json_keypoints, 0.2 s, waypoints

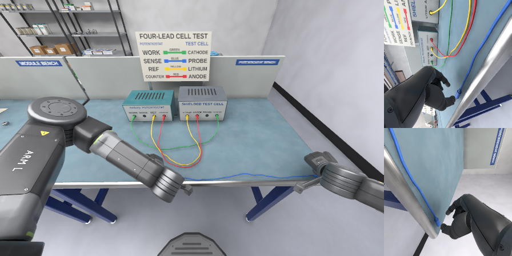R 366 -523 37, 3 -71 -71, 100 5 -1, 14, tips 15 27 124, 15 68 126, 6 44 74, -10 40 66, -22 39 59. L 361 186 34, 3 71 -70, -100 3 -1, 14, tips 15 -26 125, 15 -68 125, 7 -43 74, -10 -40 66, -21 -39 60. Base. Head 0 40. Camera 102 -3 522, 73 0 -68, 0 -100 0
{"right": {"points": [362.4, -438.1, 121.9, 348.9, -523.7, 37.2, 383.1, -522.0, 36.9], "thumb": [14.8, 26.5, 124.2], "index": [15.2, 67.8, 125.6], "middle": [6.2, 43.8, 73.9], "ring": [-10.0, 40.4, 65.9], "little": [-21.7, 39.3, 59.4]}, "left": {"points": [357.1, 101.2, 118.6, 343.5, 187.0, 33.9, 377.9, 185.8, 34.3], "thumb": [14.8, -26.2, 124.6], "index": [15.5, -67.9, 125.1], "middle": [6.7, -43.5, 73.6], "ring": [-9.8, -39.9, 65.7], "little": [-21.4, -38.8, 59.8]}, "base": [0.0, 0.0, 0.000], "head": [-0.002, 0.699]}

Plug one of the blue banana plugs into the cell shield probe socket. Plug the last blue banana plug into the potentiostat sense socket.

{"right": {"points": [355.5, -449.0, 117.2, 339.3, -534.1, 32.5, 373.1, -533.6, 32.3], "thumb": [14.1, 26.1, 123.9], "index": [15.0, 67.5, 125.6], "middle": [6.1, 43.9, 74.2], "ring": [-9.9, 40.4, 66.0], "little": [-21.4, 39.1, 59.1]}, "left": {"points": [352.7, 101.0, 113.8, 335.6, 186.2, 29.3, 369.7, 186.4, 29.6], "thumb": [14.7, -26.3, 123.8], "index": [15.3, -68.1, 125.1], "middle": [6.6, -43.8, 73.0], "ring": [-9.8, -39.9, 65.6], "little": [-21.1, -39.2, 59.4]}}
